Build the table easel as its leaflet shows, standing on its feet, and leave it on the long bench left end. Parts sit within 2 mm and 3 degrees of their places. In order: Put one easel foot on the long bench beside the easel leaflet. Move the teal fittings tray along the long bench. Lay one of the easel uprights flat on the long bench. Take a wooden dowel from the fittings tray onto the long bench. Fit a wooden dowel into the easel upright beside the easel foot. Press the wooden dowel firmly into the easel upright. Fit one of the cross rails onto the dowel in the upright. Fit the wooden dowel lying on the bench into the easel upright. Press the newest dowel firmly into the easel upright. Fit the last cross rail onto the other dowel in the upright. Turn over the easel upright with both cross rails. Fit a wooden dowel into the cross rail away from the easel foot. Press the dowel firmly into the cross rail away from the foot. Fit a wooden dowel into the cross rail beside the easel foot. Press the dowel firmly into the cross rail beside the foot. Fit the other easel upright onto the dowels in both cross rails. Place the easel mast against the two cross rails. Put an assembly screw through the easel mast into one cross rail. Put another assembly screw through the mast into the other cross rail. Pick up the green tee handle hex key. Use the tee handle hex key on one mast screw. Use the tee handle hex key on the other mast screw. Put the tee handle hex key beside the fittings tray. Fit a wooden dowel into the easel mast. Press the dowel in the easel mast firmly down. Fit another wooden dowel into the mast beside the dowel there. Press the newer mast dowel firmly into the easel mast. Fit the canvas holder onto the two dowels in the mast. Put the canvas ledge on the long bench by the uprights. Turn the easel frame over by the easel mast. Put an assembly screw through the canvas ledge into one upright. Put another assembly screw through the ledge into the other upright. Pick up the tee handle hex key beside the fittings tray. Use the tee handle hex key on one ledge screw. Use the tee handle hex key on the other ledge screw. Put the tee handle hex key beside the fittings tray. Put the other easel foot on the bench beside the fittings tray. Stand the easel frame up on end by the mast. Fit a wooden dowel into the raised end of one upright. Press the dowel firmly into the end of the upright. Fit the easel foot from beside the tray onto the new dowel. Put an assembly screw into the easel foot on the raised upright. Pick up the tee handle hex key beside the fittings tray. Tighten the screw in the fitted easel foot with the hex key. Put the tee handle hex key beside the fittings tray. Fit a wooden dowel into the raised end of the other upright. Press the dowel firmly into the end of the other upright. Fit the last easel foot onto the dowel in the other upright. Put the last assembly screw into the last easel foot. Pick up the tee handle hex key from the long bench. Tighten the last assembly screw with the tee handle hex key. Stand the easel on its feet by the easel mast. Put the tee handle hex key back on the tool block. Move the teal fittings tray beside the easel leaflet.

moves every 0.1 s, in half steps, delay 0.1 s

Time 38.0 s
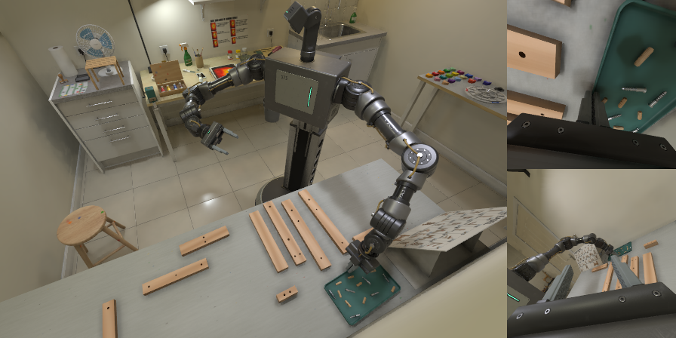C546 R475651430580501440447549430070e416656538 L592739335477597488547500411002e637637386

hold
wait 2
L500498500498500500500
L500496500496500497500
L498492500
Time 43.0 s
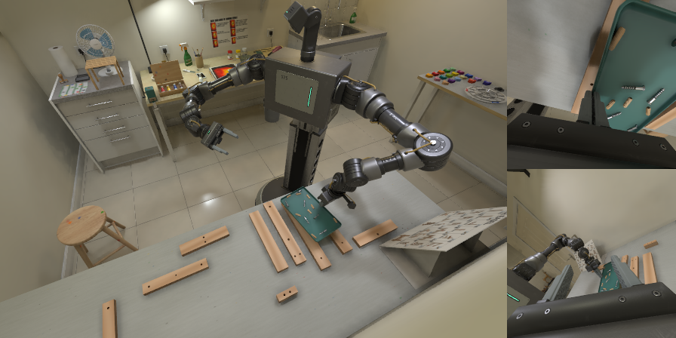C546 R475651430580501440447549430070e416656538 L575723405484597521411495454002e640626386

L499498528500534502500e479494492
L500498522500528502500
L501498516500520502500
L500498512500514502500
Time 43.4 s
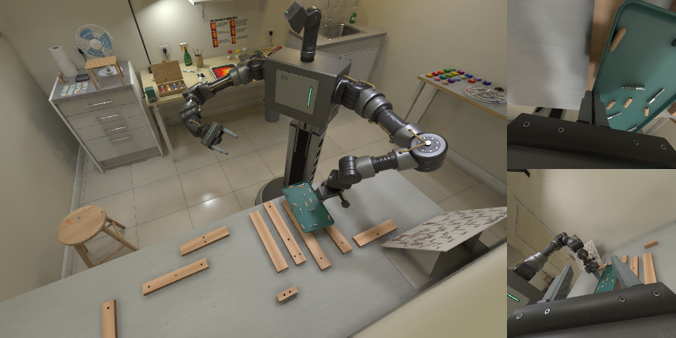C546 R475651430580501440447549430070e416656538 L575723410488597523404495472002e637625385

L499498508500508500500
L499498504500504500500
hold
hold
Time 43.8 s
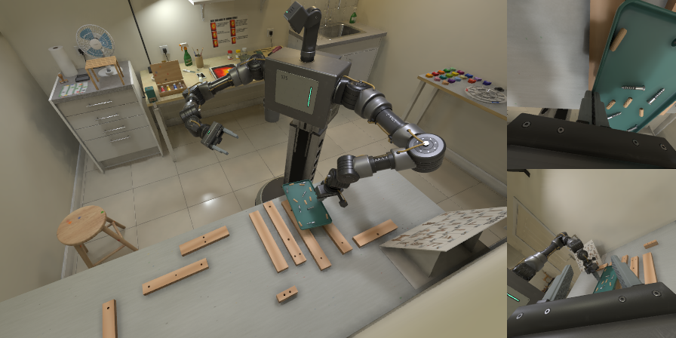C546 R475651430580501440447549430070e416656538 L575723411489597524403495477002e635625385

hold
hold
hold
B500500505
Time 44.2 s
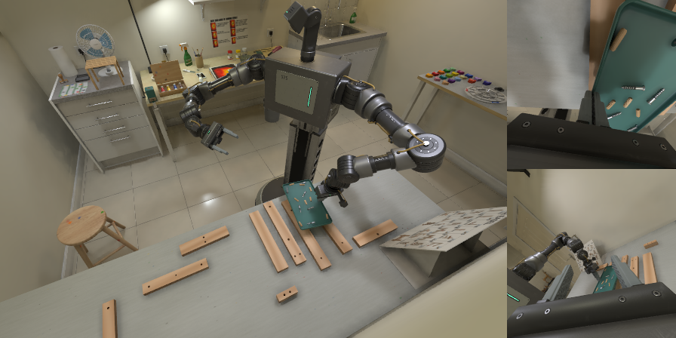C546 R475651430580501440447549430070e416656538 L575723411489597524403495477002e635625385

B500500515
B500500526
R504500499 B500500536
R505500497 B500500546
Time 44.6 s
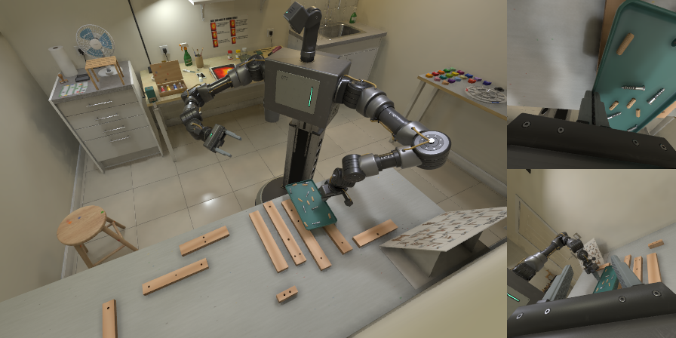C546 R482651424584500446452549427070e416656527 L584723412488597523405495470002e645625390

L504498501 B500500554
R502498500 B500500562
L502498500500500502500 B500500568
R504498501 B500500572
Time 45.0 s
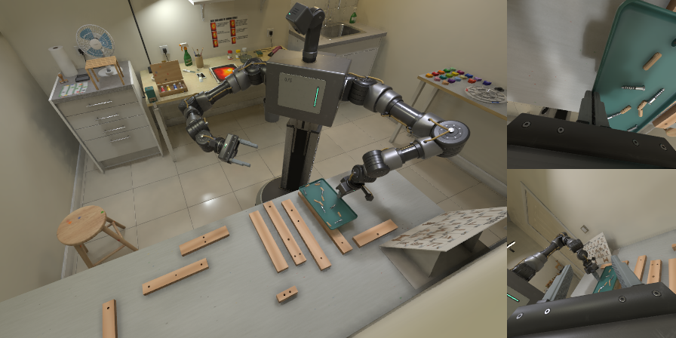C546 R504651410593501462467549419070e419656499 L605723417484597520412495453002e670625407

B500500576
B500500578
L500498502 B500500579
B500500578
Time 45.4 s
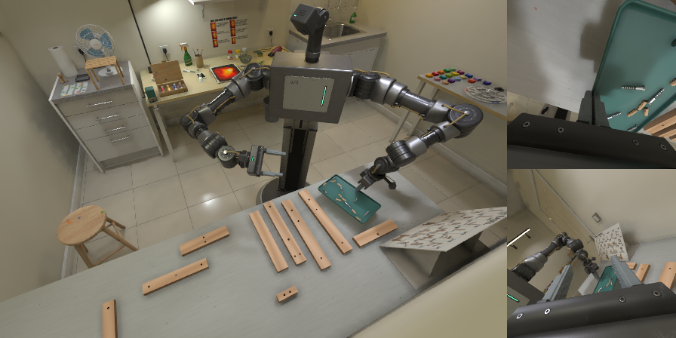C546 R530651399598501482484549414070e427656473 L627723427479596516424495436002e690625427

B500500575
B500500572
B500500567
B500500560
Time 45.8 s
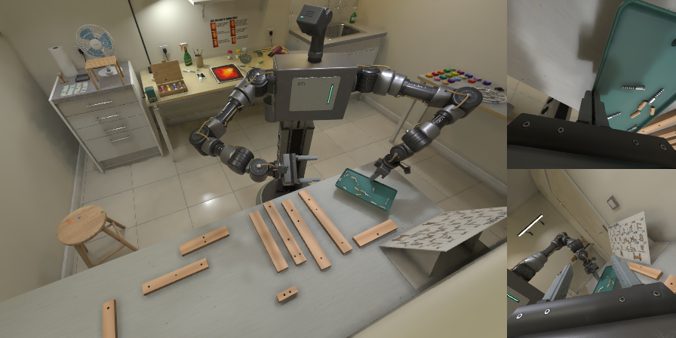C546 R563651394600501507506549413070e448656437 L651723445476596511442495419002e713625465

B500500554
L498498500 B500500544
R496500499 B500500534
B500500524
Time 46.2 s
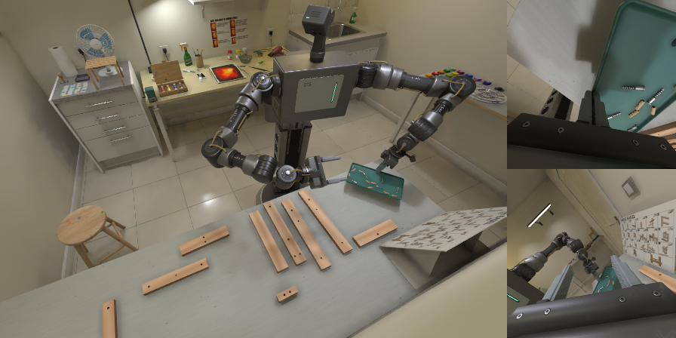C546 R581651395598501520517549414070e459656423 L661723457475596508453495412002e720625483

R494500499 L496498497 B500500514
hold
hold
hold
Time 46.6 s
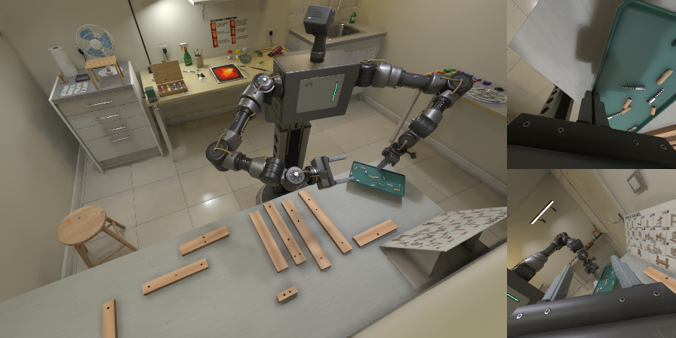C546 R585651395597501523520549415070e464656418 L663723460475596507456495410002e721625490

hold
hold
L504500499500502500500
L509500495500504500500
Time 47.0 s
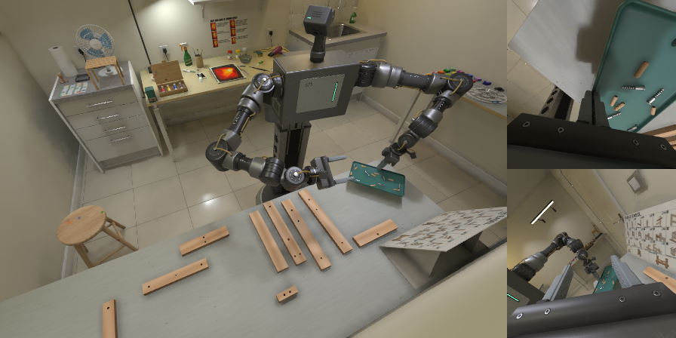C546 R585651395597501523520549415070e464656418 L663723460475596507456495410002e721625490

L516502491498508502500
L525504486498512502500
L536506480498518500500
L547508474498522500500
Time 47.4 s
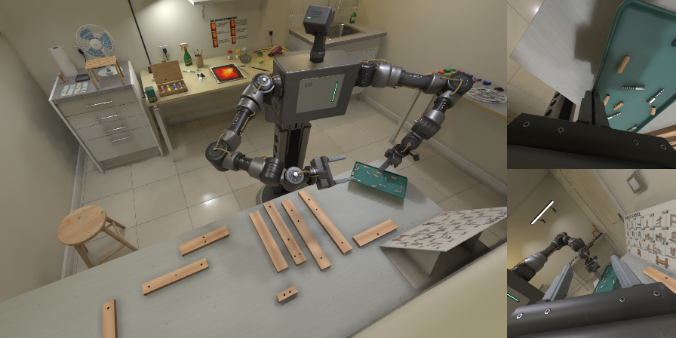C546 R585651395597501523520549415070e464656418 L667724458475596508450494414002e722625490

L557508467498526500500
L566510463498530500500
L575510456498536500500
L581512454500538500500
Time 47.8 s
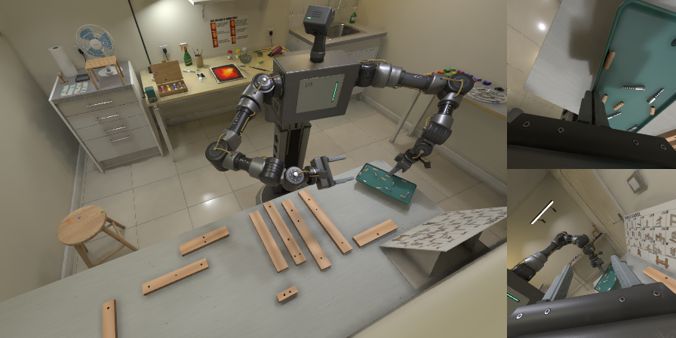C546 R585651395597501523520549415070e464656418 L679726452477596513434494425002e721625488

L581512454500538500500e482508464
R500500500 L575514456498536500500e480508462
L564518463498532500500e478510462
L555522467498528500500e478516462
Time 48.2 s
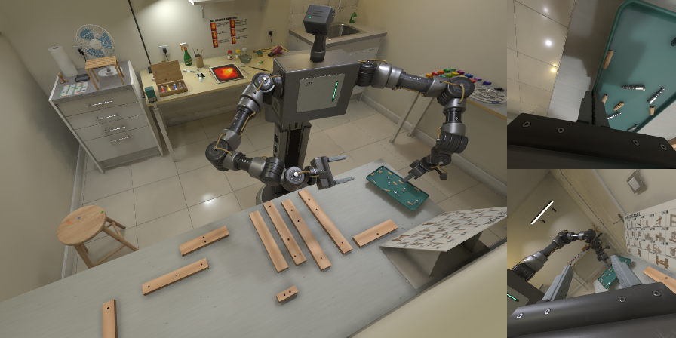C546 R585651395597501523520549415070e464655419 L696729442481596519416494447002e716626478

L543530473498522500500e479530468
Re500500500 L534538478498518500500e481532470
L525540486498512500500e482530474
L518534491498508500500e487526481
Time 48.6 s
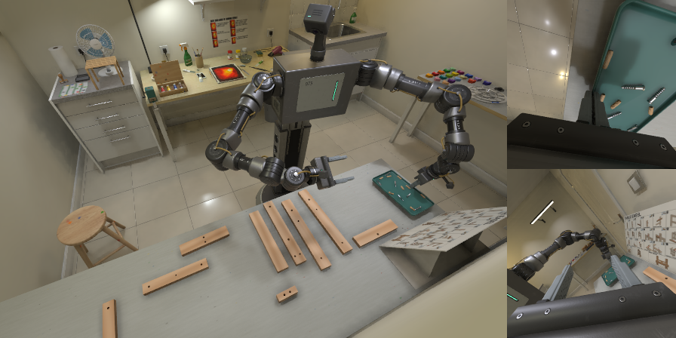C546 R585652395597501523520549415070e464655419 L703736438484596521410494458002e712630473

L509518494e492514488
L502512500500502502500e497510493
Le500504498
hold
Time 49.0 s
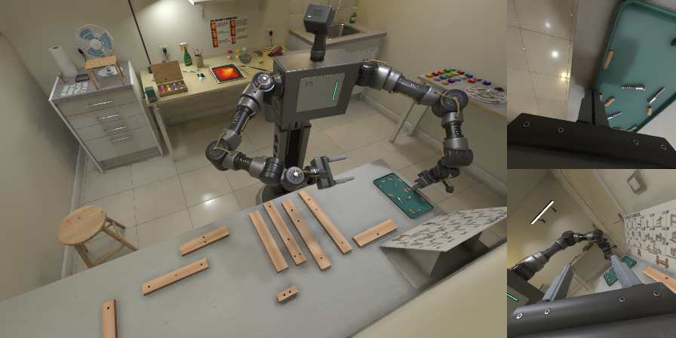C546 R585652395597501523520549415070e464656419 L705739437484596521409494460002e710634470

L500502500
L500502500
hold
L500504500500500500521
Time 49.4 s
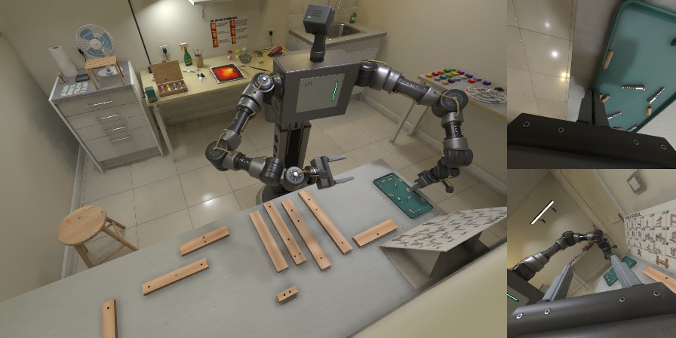C546 R585651395597501523520549415070e464656419 L705739437484596521409494460002e710634470

hold
hold
hold
R500504502501500504500 L500492500
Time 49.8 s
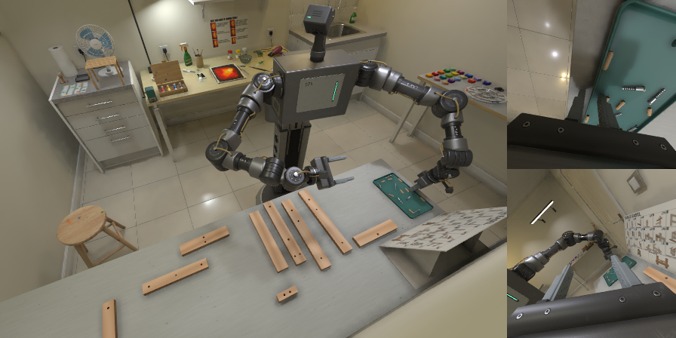C546 R585651395597501523520549415070e464656419 L705740437484596521409494460023e710634470

R500516502502500511500 L502478498
R498536502506500523500 L505464495
R498560500512502537500 L508454489
R498576500514506549500 L508458491
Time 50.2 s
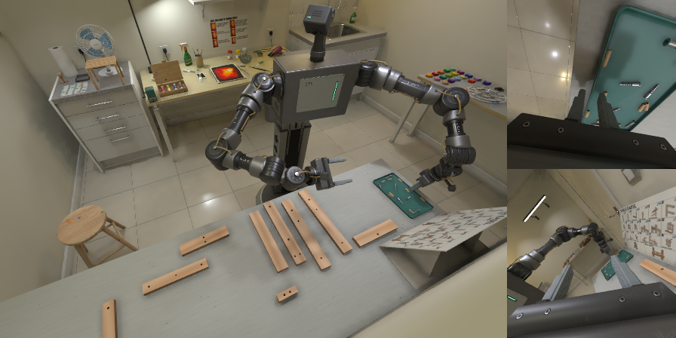C546 R585658395596514523512555417070e464652417 L705734436484596521409494460023e710630471

R498584502514508555500 L505474493
R498584502514510557500 L502490498
R496586501514510557500
R494586501512514557500
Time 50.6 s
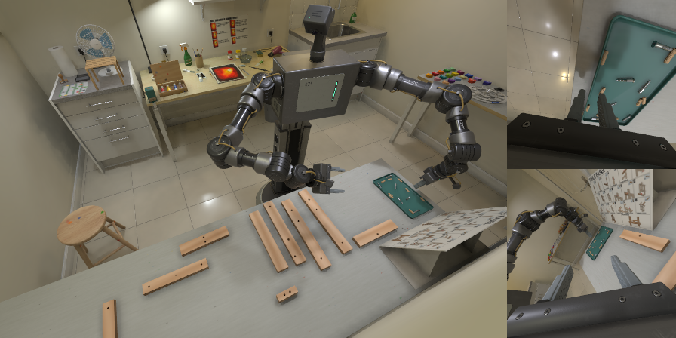C546 R585673396588542521489562423070e467647414 L706730435484596521409494460023e711628471

R490584498510516557500
R490584498510518557500
R490584498508520556500
R490582498506522556500
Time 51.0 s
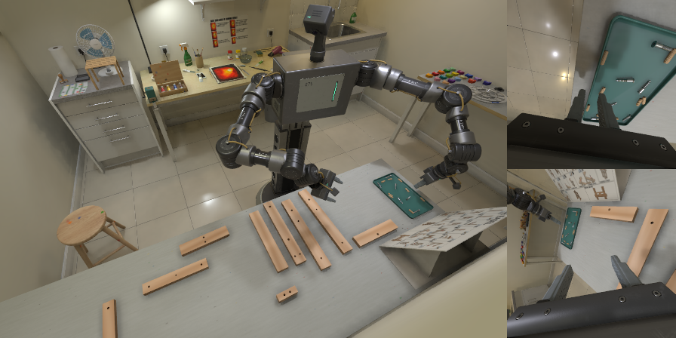C546 R583692395565574516453556432070e480640407 L706730435484596521409494460023e711628471

R488580500504524556500
R486580501502526555500
R486578501498526555500e595484482
R486576501497526552500e604474484
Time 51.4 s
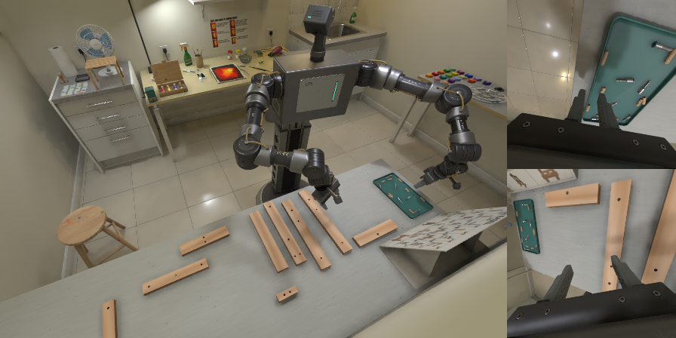C546 R580708395536593509425534443070e497638403 L706730435484596521409494460023e711628471

R486574501495526552500e612464489 L500498500
R488572500494524546500e608470497
R490574500494520535500e597488503
R492572501493514525500
